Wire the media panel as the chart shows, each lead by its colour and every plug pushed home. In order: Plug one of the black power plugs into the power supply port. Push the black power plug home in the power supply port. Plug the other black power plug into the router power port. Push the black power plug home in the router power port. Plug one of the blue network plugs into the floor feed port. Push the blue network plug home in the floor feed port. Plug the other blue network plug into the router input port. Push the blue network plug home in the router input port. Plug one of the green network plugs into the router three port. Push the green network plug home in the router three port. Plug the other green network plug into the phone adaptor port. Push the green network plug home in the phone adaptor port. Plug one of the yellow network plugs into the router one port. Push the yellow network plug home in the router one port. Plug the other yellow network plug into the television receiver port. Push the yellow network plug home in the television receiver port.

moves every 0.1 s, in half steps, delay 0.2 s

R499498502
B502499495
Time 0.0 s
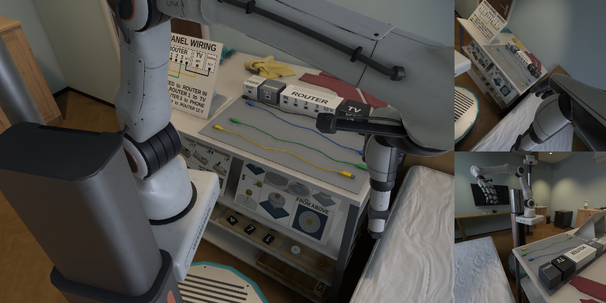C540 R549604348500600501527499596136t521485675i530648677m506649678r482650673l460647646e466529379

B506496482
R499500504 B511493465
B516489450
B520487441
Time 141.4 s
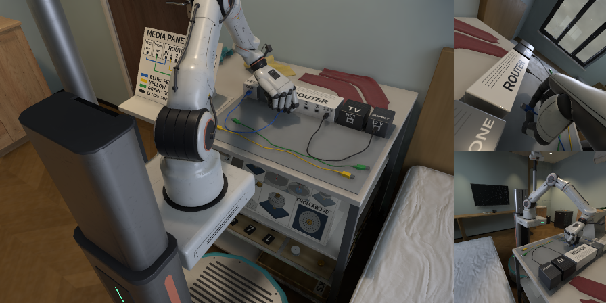C540 R537688530506600496577492437000t525552654i526582656m509564589r486561580l469559573e482561474

hold
R501498499503500500500
hold
hold
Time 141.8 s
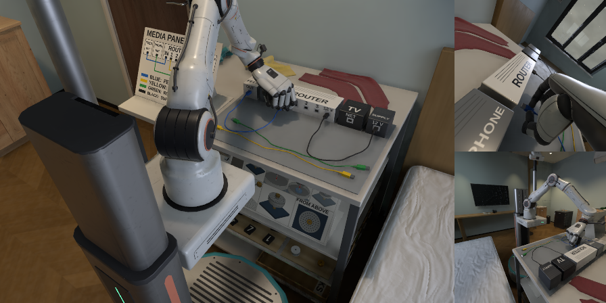C540 R536688533507600497580492441000t525552654i526582656m509564589r486561580l469559573e482560474

R501496501
R506496505
R507496507
R507496507
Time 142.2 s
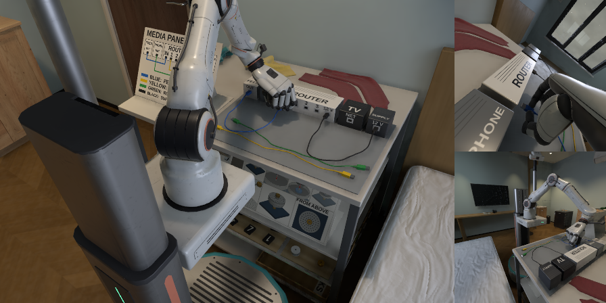C540 R537688534507600497580493441000t525552654i526582656m509564589r486561580l469559573e482561474

R506496508
R505496507
R503496506
hold
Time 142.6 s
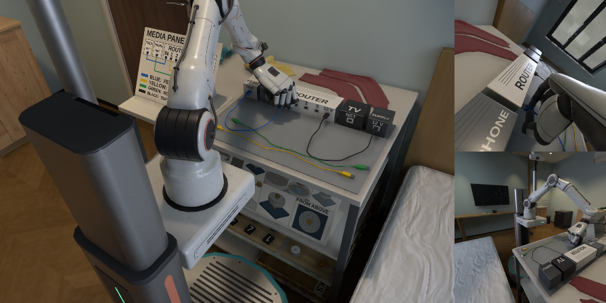C540 R538687536507600497580493441000t525552654i526582656m509564589r486561580l469559573e483562475

hold
hold
R500498497
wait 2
R503498497
hold
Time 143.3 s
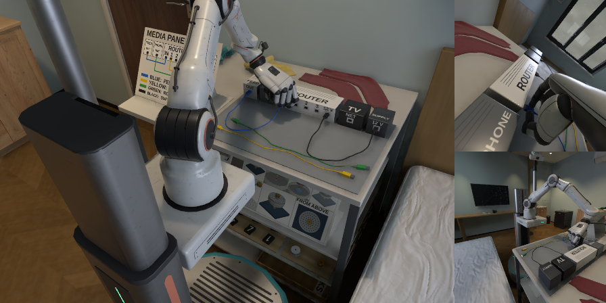C540 R538687536507600497580493441000t525552654i526582656m509564589r486561580l469559573e483562475

R504500498
R504498501
R504498501
R503498503
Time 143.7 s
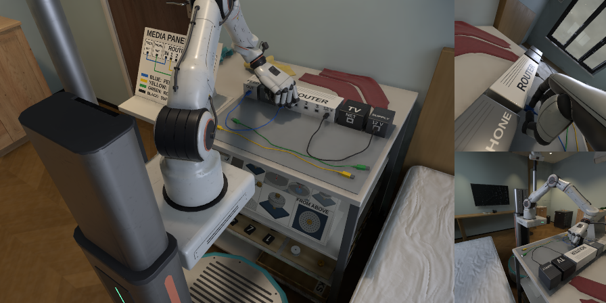C540 R539687537507600497580493441000t525552654i526582656m509564589r486561580l469559573e483563475

R503498503
R504498501
R503498500
hold
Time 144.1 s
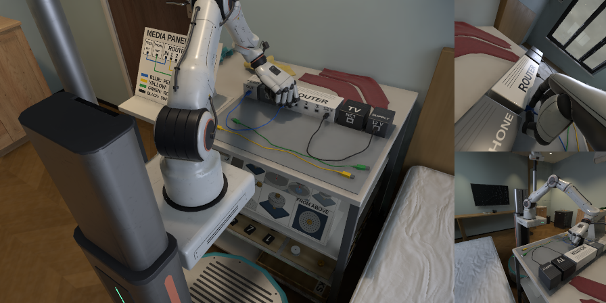C540 R539687537507600497580493441000t524552654i526582656m509564589r486561580l469559573e483563475

hold
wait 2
R501498501
R502498504
R503498506
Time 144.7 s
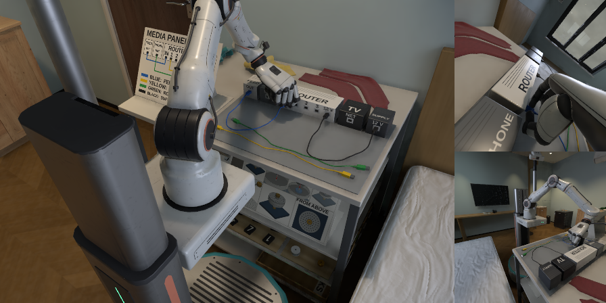C540 R539687537507600497580493441000t524552654i526582656m509564589r486561580l469559573e483563475

R504498504
R504498504
R505498507
hold
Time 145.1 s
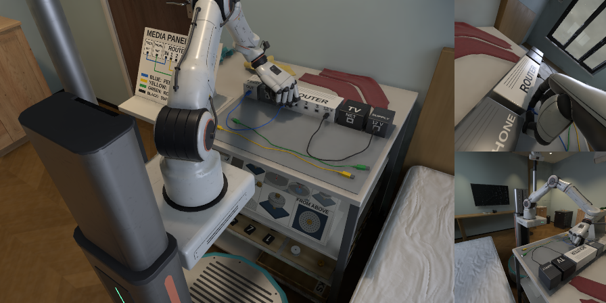C540 R540688538507600497580493441000t524552654i526582656m509564589r486561580l469559573e484564476

hold
Rt504508497l500501499
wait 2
R500496500t502504498i501496498
R498496496t499500500i500499500l500499501
Rt499499500i500501500
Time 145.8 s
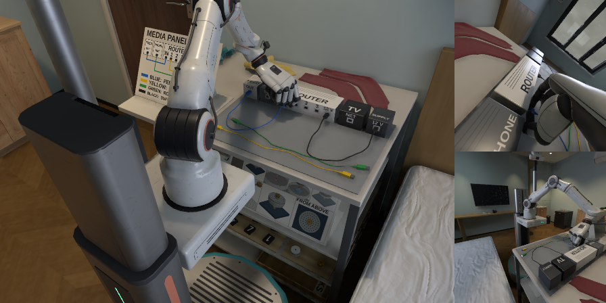C540 R540688538507600497580493441000t524552654i526582656m509564589r486561579l468560572e484564476

R498498496t500498500i500502500
R495500490506498497500t500498500i500502500l501500500
R492500485512498492500t500497500i500502500
R491500483515498492500
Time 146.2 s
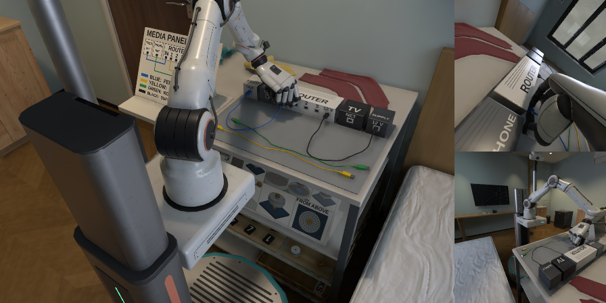C540 R540688538507600498580493441003t523550654i526584656m509564589r486561579l468559573e483563475

R491500483515498492500t501498500i500501500m500498507r500498506l501497503
R492500485515498492500i500501500m500499508r500498505l501499504
R491500486515498492500m500500508r500497509l501498508
Rm499500508l501500505
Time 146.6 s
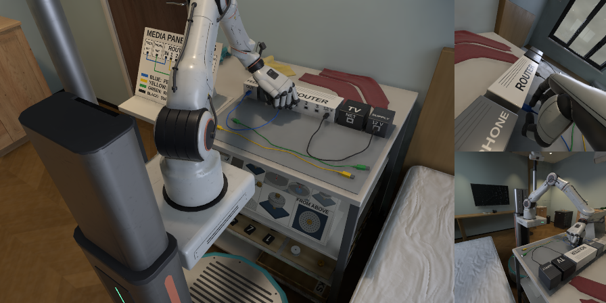C540 R538688535514598511581494442006t524547654i525586656m509563595r486559584l469557575e481557471

Rt500499501m499499507r500499507
R501498499500500500500m500500503r500500503l501500502
Rm500500502r500500503l500500502
Rm500500502l500500502
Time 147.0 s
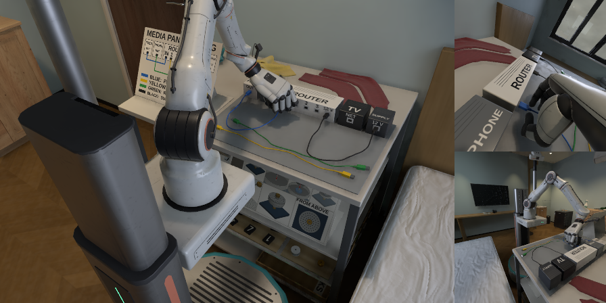C540 R537688535516598514581495442007t524546655i526587657m509562603r486557592l469557581e480555470

Rl500500502
Rt501503500i500497500l501499502
Rt500506500i500495500
R501500499t500505500i500495500
Rt500504500i500495500
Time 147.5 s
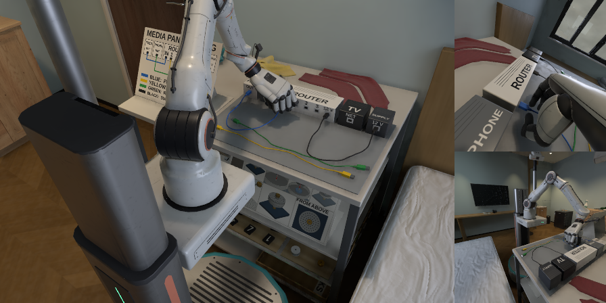C540 R537688535516598514581495442003t524549655i526584657m509562605r486557594l470556584e480555470

Rt500503500i500495500
Rt500503500i500495500
Rt500504500i500499500
Rt501502498i501497498
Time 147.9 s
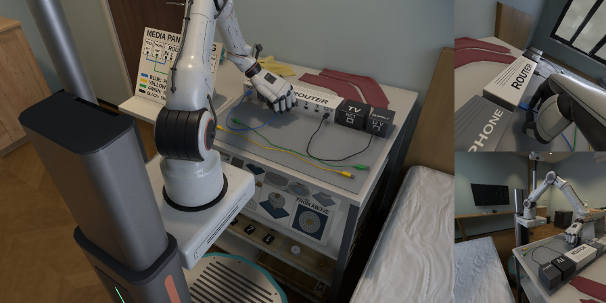C540 R537688535516598514581495442000t524553655i526580658m509562605r486557594l470556584e480555470

Rt501507496i502491495m500500497r500501497l500500497
Rt502511493i503486492m500500495r500500496l501500496
R501498501t502513493i503485492r500500496l501501496
R502498504t502514493i503485492m500500495r500500496l501501496
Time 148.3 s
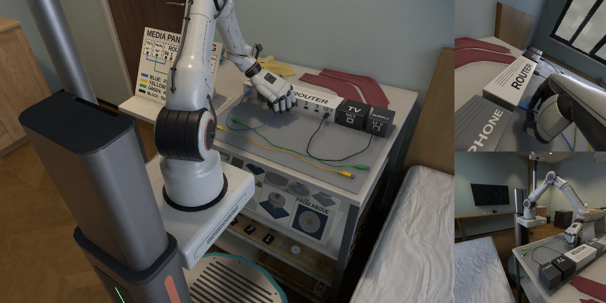C540 R537688535516598514581495442000t525555654i526578656m509562603r486557592l470556583e480555470

R505496507t502516492i502483490m500500496r500500496
R505496512t502517491i500481489m500500496r500501496l500501497
R505496515t502518490i499481488m500500496r500501496l500501497
R505496512m500500496r500501496l500501497
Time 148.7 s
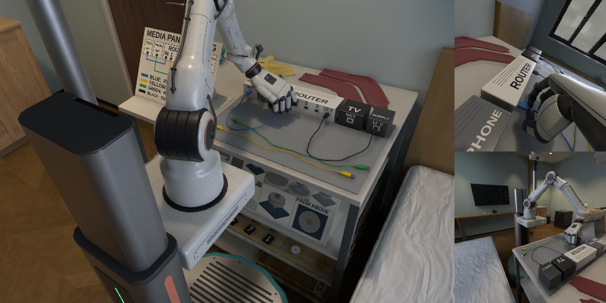C540 R538689535516598514581495441000t525556653i529578656m509562597r486557587l470557578e480556470

R506496511m500500496r500501496l500501497
R506496511t504517491m500501496l500501497
R508496512r499502498l500501498
R508496515
